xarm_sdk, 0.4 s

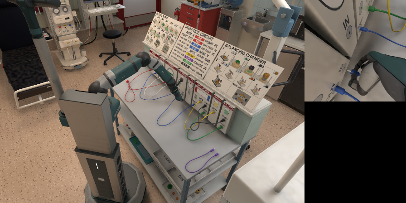R 547 -466 907, 76 4 -65, -54 -52 -66, 2, tips 18 34 106, 20 56 108, 6 46 62. Base. Camera -825 -526 1978, 75 16 -64, 21 -98 0
arm.set_servo_cartesian([547.1, -466.5, 907.0, -134.9, -22.1, -66.8])
arm.set_gripper_position(15)
arm.move_thumb(17.9, 34.3, 106.1)
arm.move_index(19.6, 56.5, 108.2)
arm.move_middle(6.2, 45.6, 61.5)
base.move(0.0, 0.0, 0.0)

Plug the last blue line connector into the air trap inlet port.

arm.set_servo_cartesian([552.9, -474.9, 906.6, -135.0, -22.1, -66.8])
arm.set_gripper_position(0)
arm.move_thumb(19.0, 42.6, 101.8)
arm.move_index(20.7, 48.0, 103.5)
arm.move_middle(6.2, 45.6, 61.4)
